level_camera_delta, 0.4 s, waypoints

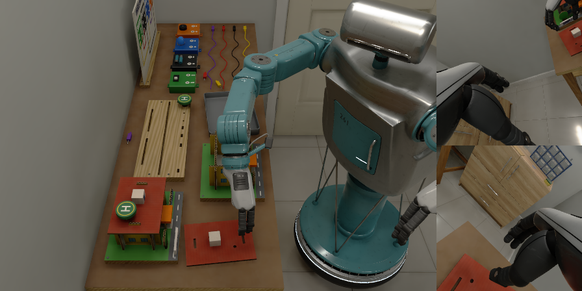R 56 828 596, 0 100 0, 9 0 -100, 48, tips 15 15 125, 21 79 126, 4 78 126. L 396 688 482, 0 100 0, 87 0 49, 96, tips 15 12 123, 21 -106 124, 4 -106 125. Base. Camera 981, 0 70 71, 100 1 0

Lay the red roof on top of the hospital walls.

R435583537500504500500t500499500i500500500m500499500 L500500500
